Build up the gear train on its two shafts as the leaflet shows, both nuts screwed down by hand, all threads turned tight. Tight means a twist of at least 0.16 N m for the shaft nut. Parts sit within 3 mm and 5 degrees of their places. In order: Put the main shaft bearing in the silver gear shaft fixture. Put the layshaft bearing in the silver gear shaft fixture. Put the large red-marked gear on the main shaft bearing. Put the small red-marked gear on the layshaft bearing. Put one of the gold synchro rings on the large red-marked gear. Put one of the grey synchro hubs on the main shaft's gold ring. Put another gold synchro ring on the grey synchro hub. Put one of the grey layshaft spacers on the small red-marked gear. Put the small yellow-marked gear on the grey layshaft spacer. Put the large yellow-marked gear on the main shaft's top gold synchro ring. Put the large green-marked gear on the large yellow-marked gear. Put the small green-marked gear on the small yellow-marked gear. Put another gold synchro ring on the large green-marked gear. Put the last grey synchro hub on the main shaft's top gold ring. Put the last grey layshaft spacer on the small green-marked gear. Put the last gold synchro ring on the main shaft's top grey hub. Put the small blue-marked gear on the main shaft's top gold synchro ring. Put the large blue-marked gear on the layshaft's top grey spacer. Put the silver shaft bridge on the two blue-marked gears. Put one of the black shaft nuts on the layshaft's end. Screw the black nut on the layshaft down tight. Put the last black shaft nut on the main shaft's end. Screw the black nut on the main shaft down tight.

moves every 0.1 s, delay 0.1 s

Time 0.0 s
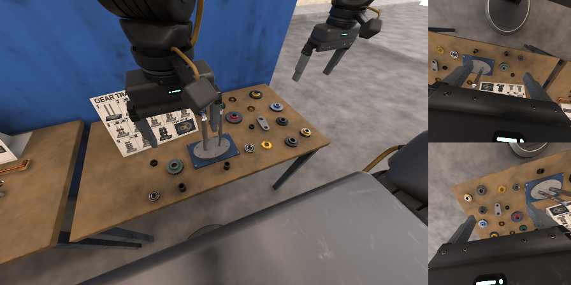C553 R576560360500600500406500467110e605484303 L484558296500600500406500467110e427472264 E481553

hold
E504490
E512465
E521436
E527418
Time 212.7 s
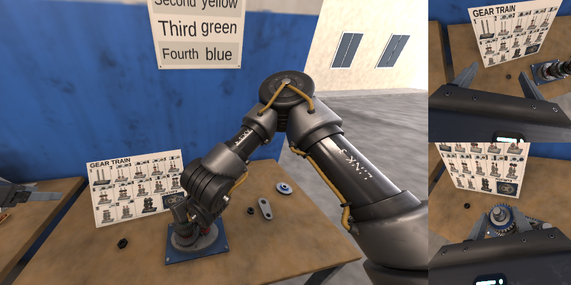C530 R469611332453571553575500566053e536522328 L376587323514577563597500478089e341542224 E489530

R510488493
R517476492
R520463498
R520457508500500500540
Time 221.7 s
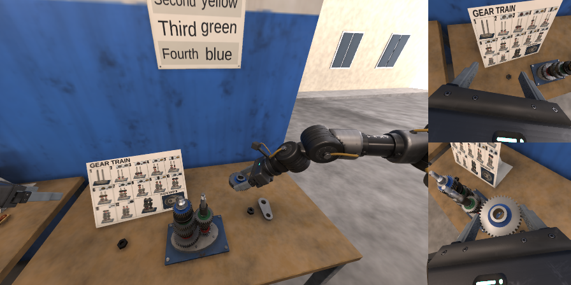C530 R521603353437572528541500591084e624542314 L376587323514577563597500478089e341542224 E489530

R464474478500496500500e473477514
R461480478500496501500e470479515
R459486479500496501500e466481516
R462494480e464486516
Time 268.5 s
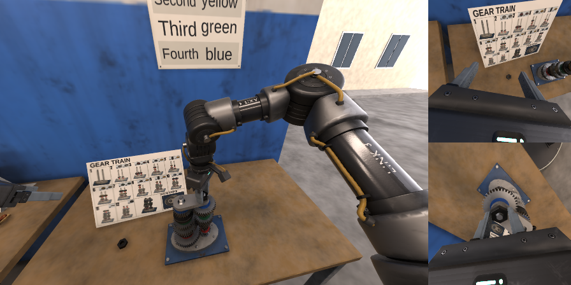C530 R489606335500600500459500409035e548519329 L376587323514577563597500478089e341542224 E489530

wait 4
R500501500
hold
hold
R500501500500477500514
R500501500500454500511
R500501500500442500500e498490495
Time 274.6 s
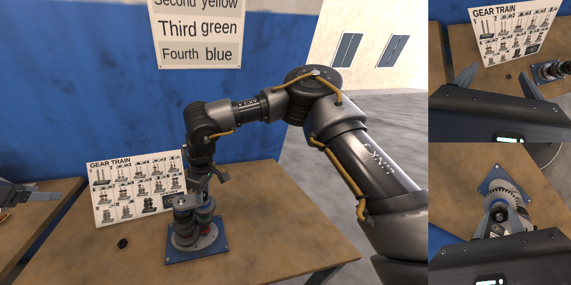C530 R489607335500600500461500408035e548519330 L376587323514577563597500478089e341542224 E489530

R500499500500443500500e499489494
R500499500500442500500
R500499500500443500500
R500500500500443500500
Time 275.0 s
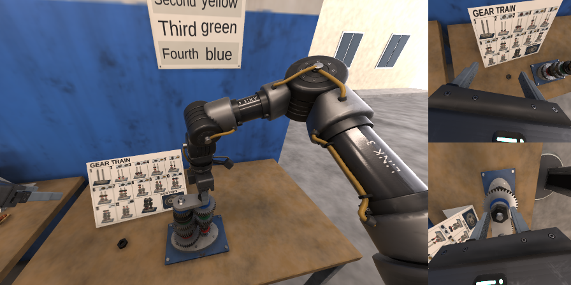C530 R489606335500600500540500408046e547516328 L376587323514577563597500478089e341542224 E489530

R501501500500442500500e497489493
R501500499500442500500
R500499499500443500500
R500500500500450500467
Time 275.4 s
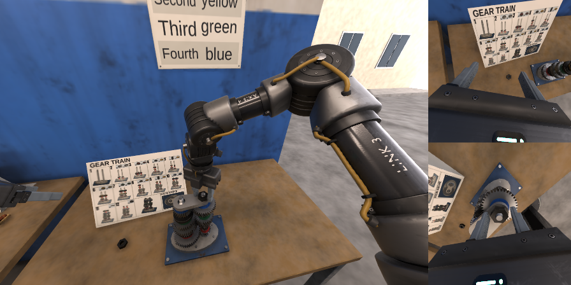C530 R489606335500600500595500469046e546512325 L376587323514577563597500478089e341542224 E489530

R500500501500489500500e500497498
R500500501500531501500
R500500500500554500500
R500500501500557500500e503509506
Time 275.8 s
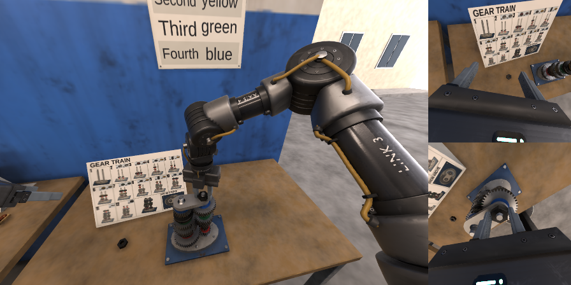C530 R489606335500600500595500469037e546511324 L376587323514577563597500478089e341542224 E489530

R500500500500483501500
hold
R500500499500472500500
hold
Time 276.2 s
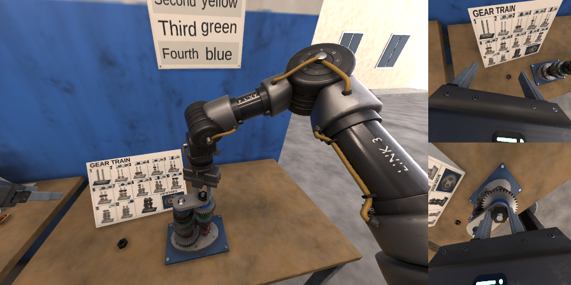C530 R489606335500600500596500472034e546511325 L376587323514577563597500478089e341542224 E489530

hold
R500500499500501500500
R500500499500503500500
R500500499500504500500
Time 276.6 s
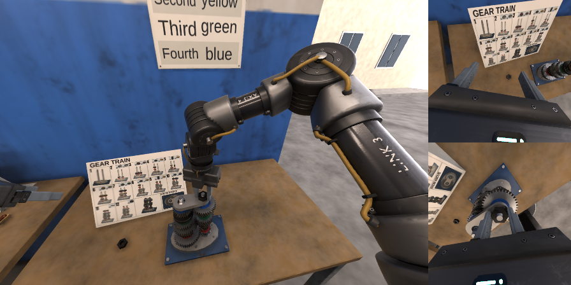C530 R489606335500600500596500472034e546511325 L376587323514577563597500478089e341542224 E489530

R500500499500503500500
hold
hold
R500500500500506500500
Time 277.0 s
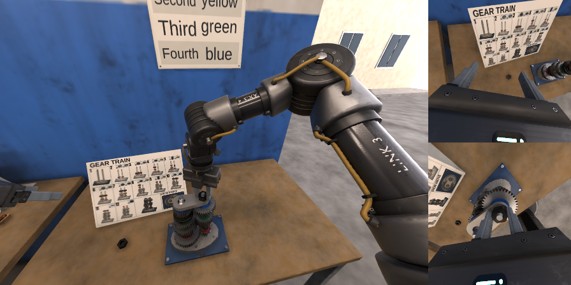C530 R489606335500600500595500468031e546511325 L376587323514577563597500478089e341542224 E489530

R500500499500512500500
R500500500500515500500
R500500500500515500500
R500500499500515500500
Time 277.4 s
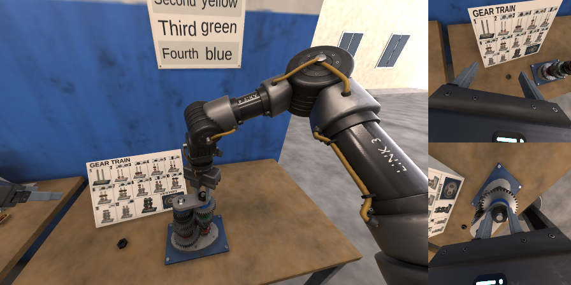C530 R489606335500600500588500453031e547512325 L376587323514577563597500478089e341542224 E489530

R500500499500514500500
R500500500500515500500
R500500500500515500500
R500500500500515500500
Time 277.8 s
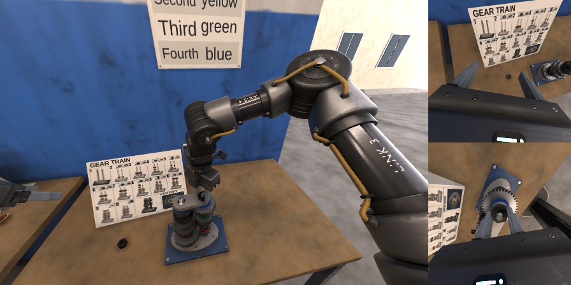C530 R489606335500600500577500436031e547513326 L376587323514577563597500478089e341542224 E489530

R500500500500514500500
R500500500500511500500e500499500
R500500500500508500500
R500500500500506500500
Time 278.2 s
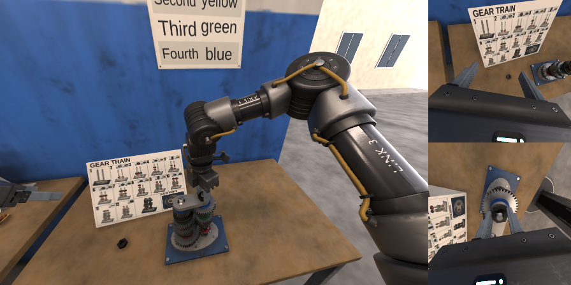C530 R489606335500600500565500424031e547514327 L376587323514577563597500478089e341542224 E489530

R500500500500506500500
R500500500500500500500
hold
hold
hold
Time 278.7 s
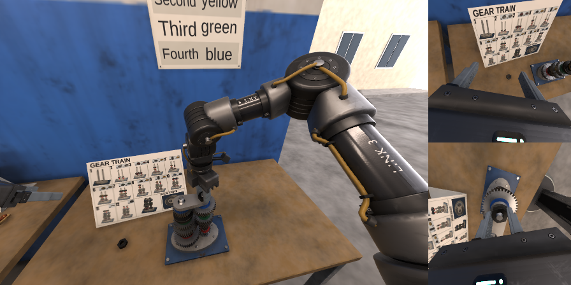C530 R489606335500600500564500423031e547514327 L376587323514577563597500478089e341542224 E489530

hold
R500500500500505500500
R500500500500511500500
R500500500500516500500
R500500500500496500500
hold
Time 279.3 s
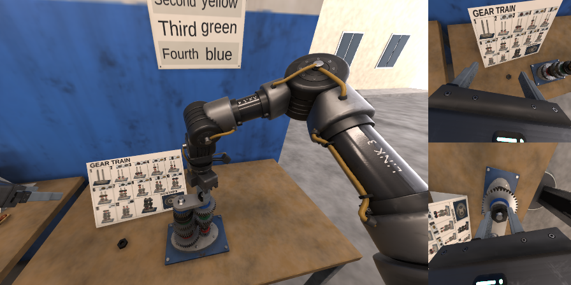C530 R489606335500600500557500418033e547515327 L376587323514577563597500478089e341542224 E489530

R500500500
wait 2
R500500500500505500500
R500500500500509500500
R500500500500512500500
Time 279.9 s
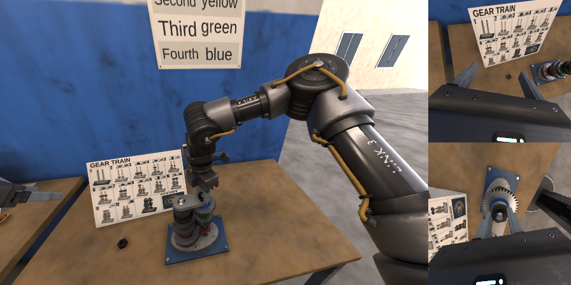C530 R489606335500600500564500423031e547515327 L376587323514577563597500478089e341542224 E489530

R500500500500497500500
hold
hold
hold
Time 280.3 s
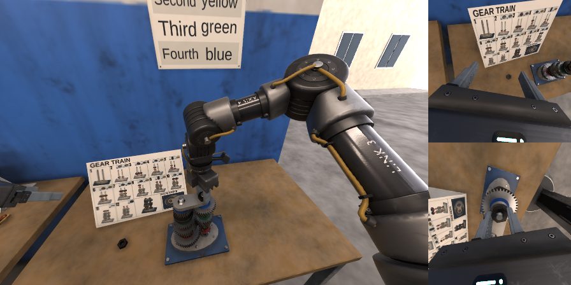C530 R489606335500600500564500423032e547515327 L376587323514577563597500478089e341542224 E489530

hold
R500500500500507500500
R500500500500512500500
R500500500500517500500
R500500500500496500500
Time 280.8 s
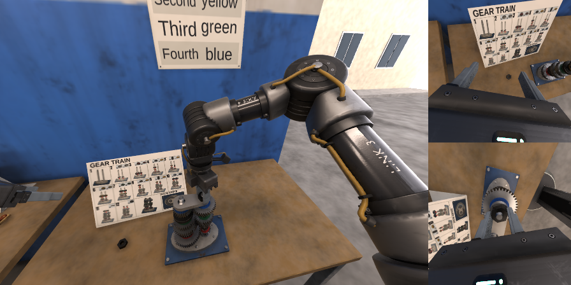C530 R489606335500600500558500419033e547515327 L376587323514577563597500478089e341542224 E489530

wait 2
R501500501
hold
R501500501500503500500
R501500501500508500500
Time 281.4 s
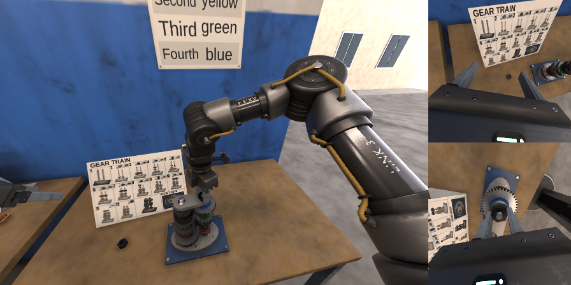C530 R489606335500600500563500422031e547516328 L376587323514576563597500478089e341542224 E489530

R501500501500512500500
R501500500500498500500
hold
hold
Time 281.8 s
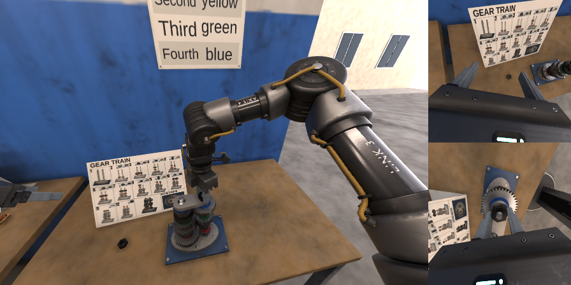C530 R489606335500600500563500422032e547516328 L376587323514577563597500478089e341542224 E489530

R500500500
hold
R500500500500500500515
hold
R502497501 L502504500
R508486503501497499500 L507515501498500500500
R516477506503492497500 L513527502495500501500
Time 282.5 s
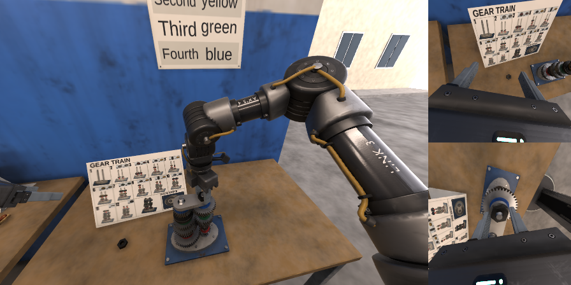C530 R489606335500600500563500422047e547516327 L376588323514577563597500478089e341542224 E489530

R526475509504487496500 L518538502492499502500
R534478511505485495500 L520545503489499503466
R536483512506484495500e521479487 L519548503486499503500e511488544
R535486513506483495524 L519549503485498503500e514492550
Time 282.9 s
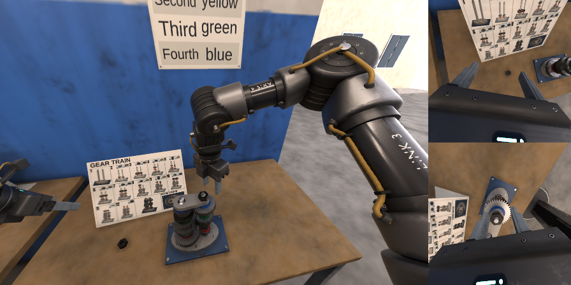C530 R499597338505600506575500434046e554508324 L383602324512583554598500479089e343540235 E489530

R533489513506483495500 L519549502485498503500
R532491512507483496500 L519549502484499503500
R532493512507483496500 L519547503484499503500
R532494512507483497500 L520547502484498504500e525517555
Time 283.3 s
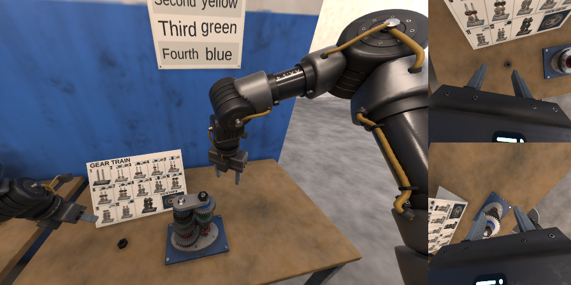C530 R513592343508598517589500454066e564501319 L390623325507594534598499481055e349538256 E489530

R531495512508484497500 L520548501484498503500e526524551
R530496510508484498500 L518547502486499502500e528524546
R530496510508483498500 L516544502488499502500e528521540
R531498510508484498500 L514537502490499502500
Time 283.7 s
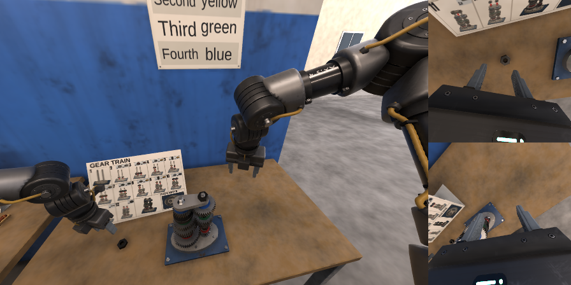C530 R526590348506595529597500477070e577500316 L398644326502599512599500483055e360547278 E489530

R531498511508484499500 L511529501492499502500
R531498511508483500500 L507520500495499501500
R532500510508483500500e550514487 L503511499
R532501508508484500500e551518484
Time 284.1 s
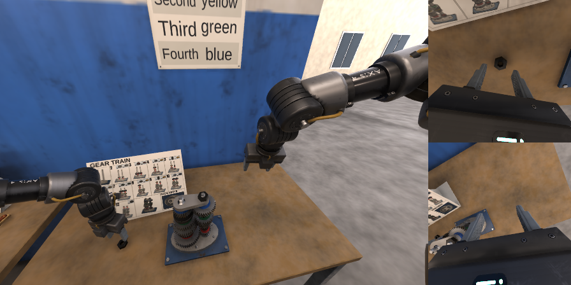C530 R539589353499591541600500502070e595503312 L403657326500600500599500485055e369554288 E489530

R532500508508484501500e555524481
R532499508507483502500 L500499500
R533499509507483502500
R535500510508483503500e558550472
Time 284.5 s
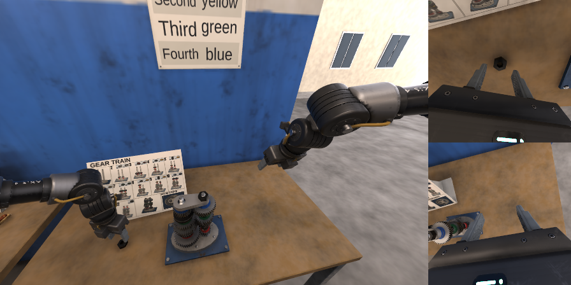C530 R552589356487586549597500526070e618512305 L403657326500600500599500485055e369554289 E489530

R537499511508484503500e555555468
R538499510507484503500e545550465
R536497509506485503500
R530496508505489503500
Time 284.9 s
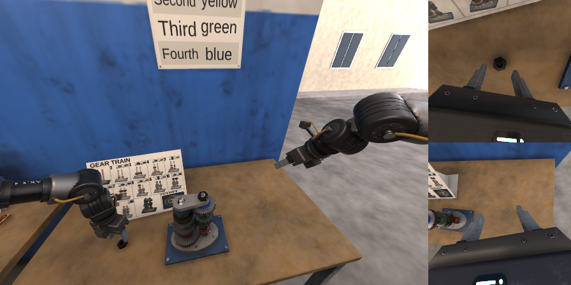C530 R567588361471580553588500548070e639533292 L403657326500600500599500485055e369554289 E489530

R517497505503494501500
R504499502501498500500
hold
hold
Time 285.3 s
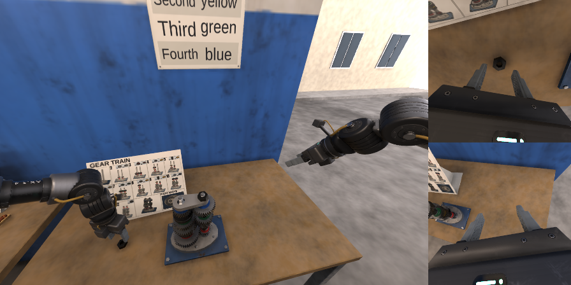C530 R575587363463576553582500558070e645542285 L403657326500600500599500485055e369554289 E489530

L500510499500497500500
R501500499 L501520499500494500500
L500522499500494500500
L500518500
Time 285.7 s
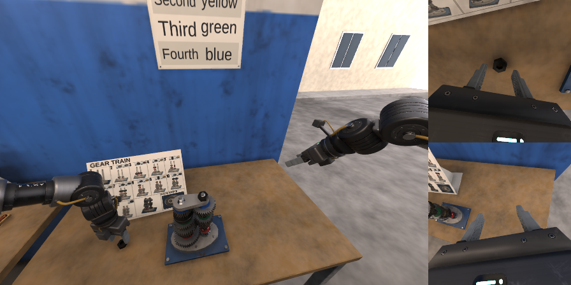C530 R575587363463576553582500557070e645542285 L403661326500600499599500489055e369558289 E489530

L500513500
L500509499
L500505499
L501503500
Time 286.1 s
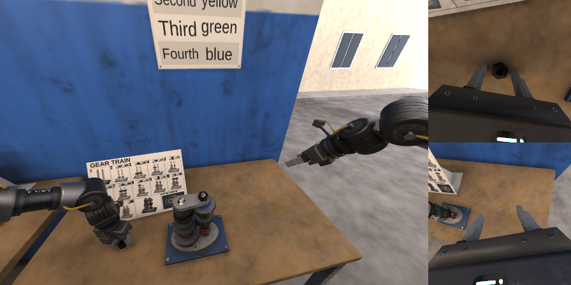C530 R575587363463576553582500557070e646542285 L403667326500600500600500492055e370562290 E489530

L500502500500499500500
hold
hold
L500499500500500500460
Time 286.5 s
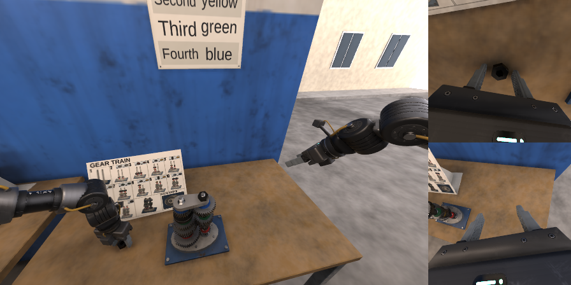C530 R575587363463576553582500557070e646542285 L403668326500600500600500493055e370563290 E489530

hold
hold
hold
hold
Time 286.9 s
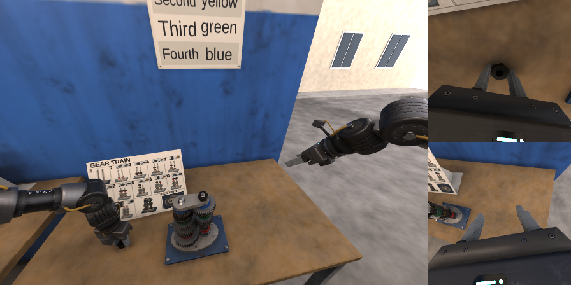C530 R575587363463576553582500557070e646542285 L403668326500600500600500493037e370562290 E489530

hold
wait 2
L507488499
L514474498
L520462497e506473504
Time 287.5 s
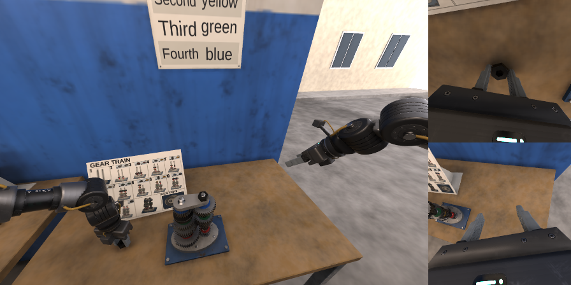C530 R576587363463577553582500557070e646542284 L405665326500600500600500493036e370562290 E489530

L524456495
L526453493500501500500
L527452491
L528452490499501500500
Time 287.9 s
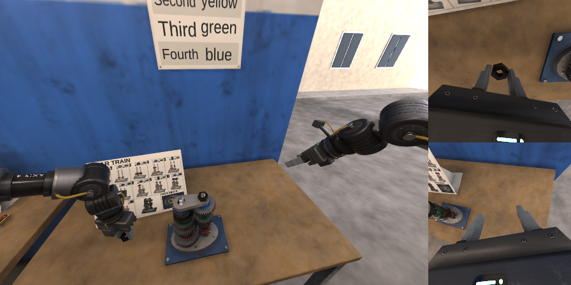C530 R575588363463576553582500557070e646542285 L415647323500600500600500492036e372550291 E489530

L530453488499502500500
L532456487e517466503
L534458487
L536460489499502500500
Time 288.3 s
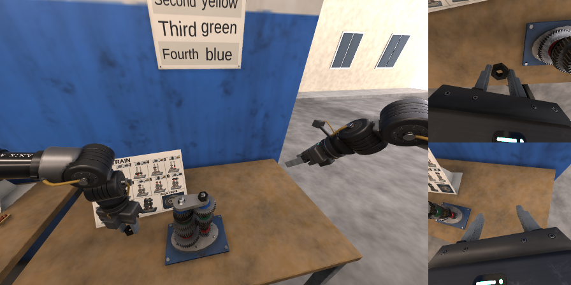C530 R575588363463576553582500557070e646542285 L428628319500600500600500490036e378536292 E489530

L539461492
L541464498500502500500
L543466503500502500500
L545470507e541471506
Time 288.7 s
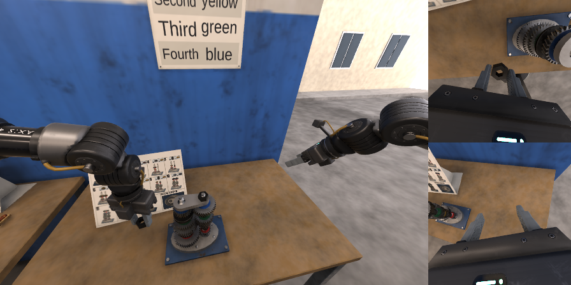C530 R575587363463576553582500557070e646542285 L444612316500600500599500487036e389524294 E489530

L546473511499501499500e545469503
L542478516e543477504
L538481519500501500500
L529487517501501500500
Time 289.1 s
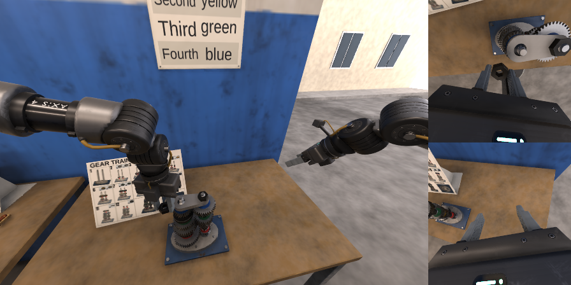C530 R575587363463576553582500557070e645542285 L462601322500600499599500486036e406513297 E489530

L521492514
L511497508
hold
hold
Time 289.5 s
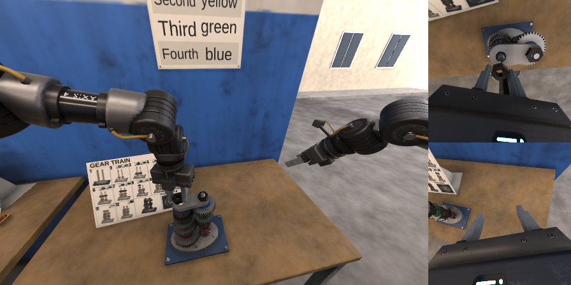C530 R575588363463576553582500557070e645542285 L470598326500600500599500485036e417511298 E489530

hold
hold
hold
L501500502
L501501504
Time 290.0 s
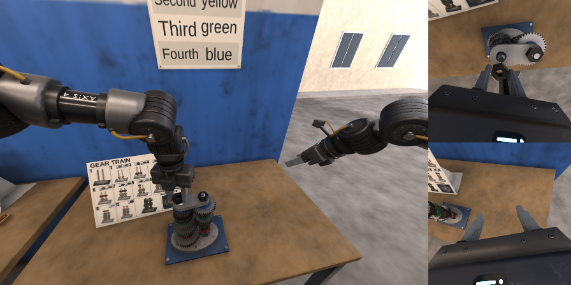C530 R575587363463576553582500557070e646542285 L470598326500600500599500485036e417511299 E489530

L501502505
L501502505
L501502505
L501502505
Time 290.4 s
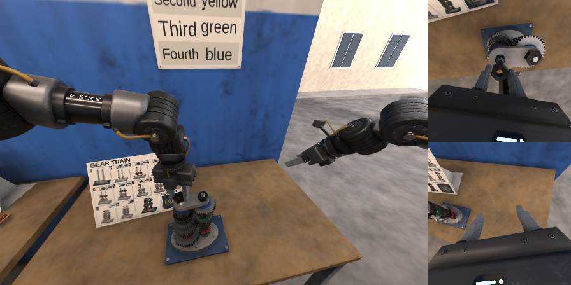C530 R575587363463576553582500557070e646542285 L470599328500600500599500485036e418512299 E489530

L501502506
L501502506
L500502505
L500502502
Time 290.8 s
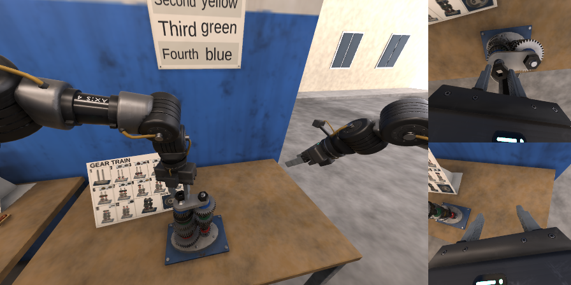C530 R575587363463576553582500557070e646542285 L471600331500600500599500485036e419513300 E489530

L500503500
L500504499
L500504500
L500505500
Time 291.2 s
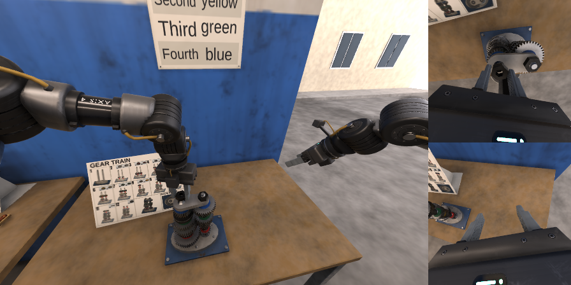C530 R575587363463576553582500557070e646542285 L471602331500600500599500485036e419514301 E489530

L500506500
L500507500
L500506500
L500505499
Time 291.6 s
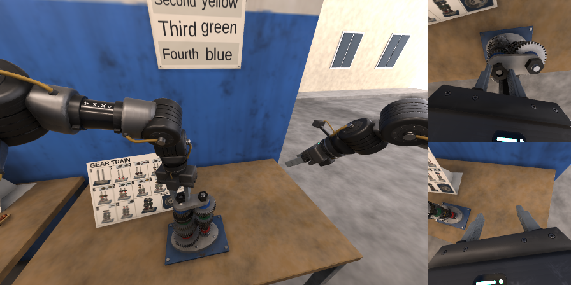C530 R575587363463576553582500557070e646542285 L471604331500600500599500485036e419516302 E489530

L500504499
L500500500
hold
hold
hold
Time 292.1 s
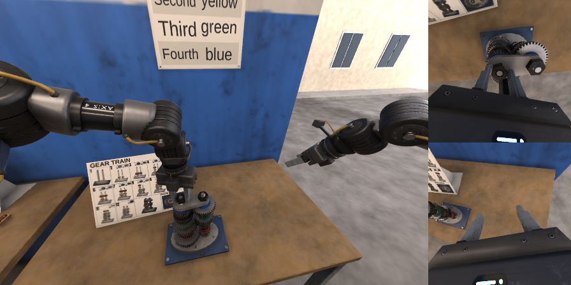C530 R575587363463576553582500557070e646542285 L471605331500600500599500485036e419516302 E489530

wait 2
L501500500500512500500
L501500500500532500500
L500501500499547500500
L500501500499552500500
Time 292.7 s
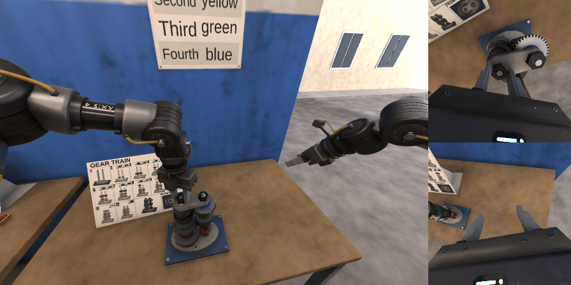C530 R576587363463576553582500557070e646542285 L471605331500600500590500457036e420515302 E489530

L500501500500552500500
L500501500500552500500
L500501500499552500500
L500501500500552500500
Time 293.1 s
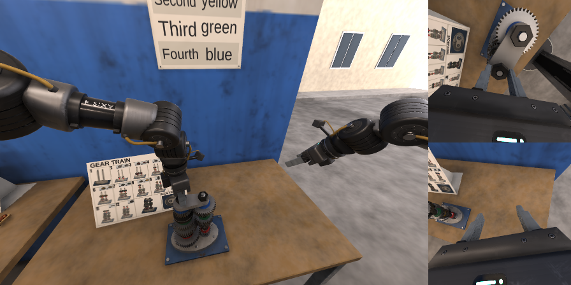C530 R575587363463576553582500557070e646542285 L470605331500600500536500407036e421512300 E489530

L500501500500553500500
L500502500499552500500
L500501500500553500500
L500501500500541500500
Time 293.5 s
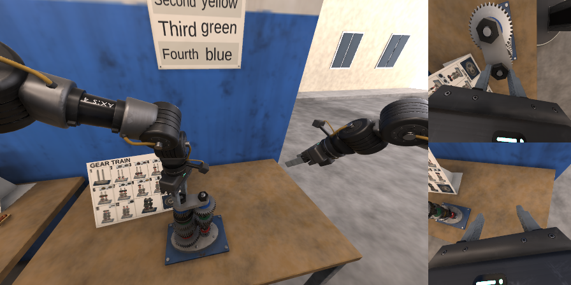C530 R575587363463576553582500557070e646542285 L470605332500600500462500408036e423509298 E489530

L500501500499521500500
hold
hold
hold
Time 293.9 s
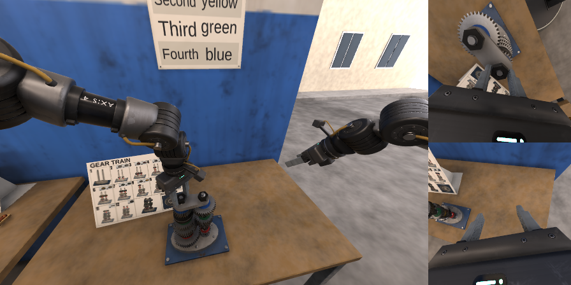C530 R575587363463576553582500557070e646542285 L470605332500600500437500422036e424507297 E489530

L500500500500500500500
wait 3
L500501500500476500514
L501501500500453500510
L501501500500442500500
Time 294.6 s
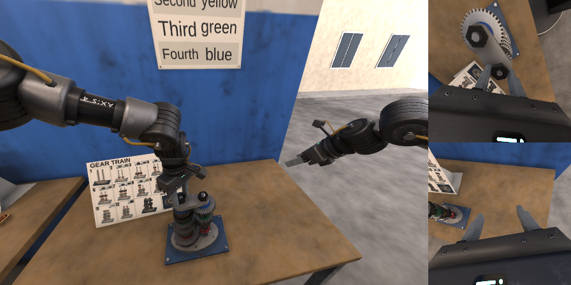C530 R575587363463576553582500557070e646542285 L470605331500600500456500410042e424508297 E489530

L500501500500442500500
L499500499499442500500
L499500499500443500500e496508504
L500500500500442500500
